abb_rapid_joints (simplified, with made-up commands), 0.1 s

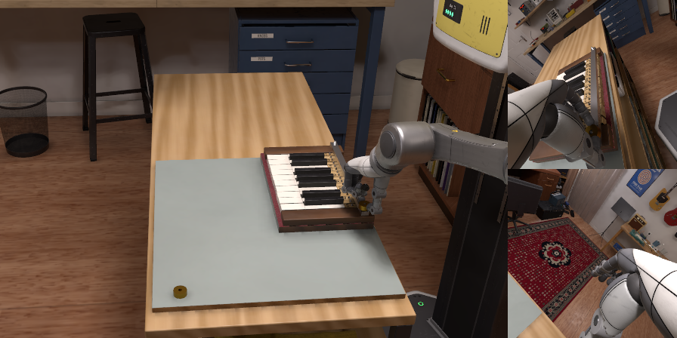R joints 77 74 -28 94 -102 101 -147, 595 -318 593, 0 0 -100, 100 0 0, 104, tips 9 -10 133, 25 112 135, 7 113 135, -11 113 131. L joints 45 59 -91 132 40 -36 8, 382 100 60, 0 0 -100, -7 100 0, 8, tips 17 -33 122, 18 -68 123, 7 -47 79, -11 -44 70. Torso joints 885. Camera 1038 1061 810, -33 -79 -51, -93 37 3
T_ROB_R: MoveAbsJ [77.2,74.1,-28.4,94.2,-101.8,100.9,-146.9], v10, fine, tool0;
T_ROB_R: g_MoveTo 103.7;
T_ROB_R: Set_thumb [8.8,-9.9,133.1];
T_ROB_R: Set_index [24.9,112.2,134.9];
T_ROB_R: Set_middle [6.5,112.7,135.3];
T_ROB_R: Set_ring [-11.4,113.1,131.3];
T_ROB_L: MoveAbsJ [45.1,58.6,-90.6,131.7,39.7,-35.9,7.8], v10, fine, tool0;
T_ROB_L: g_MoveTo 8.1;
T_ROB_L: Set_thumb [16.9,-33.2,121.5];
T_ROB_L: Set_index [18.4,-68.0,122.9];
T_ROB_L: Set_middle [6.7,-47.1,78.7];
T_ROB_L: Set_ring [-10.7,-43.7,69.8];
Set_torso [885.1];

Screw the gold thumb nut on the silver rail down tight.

T_ROB_R: MoveAbsJ [77.1,74.2,-28.3,94.2,-101.8,100.8,-147.0], v30, fine, tool0;
T_ROB_L: MoveAbsJ [64.6,55.5,-105.5,128.3,66.9,-26.8,-21.9], v800, fine, tool0;
T_ROB_L: g_MoveTo 0.0;
T_ROB_L: Set_thumb [17.9,-46.1,117.6];
T_ROB_L: Set_index [20.3,-57.0,118.5];
T_ROB_L: Set_middle [6.7,-47.1,75.4];
T_ROB_L: Set_ring [-10.7,-43.7,67.0];
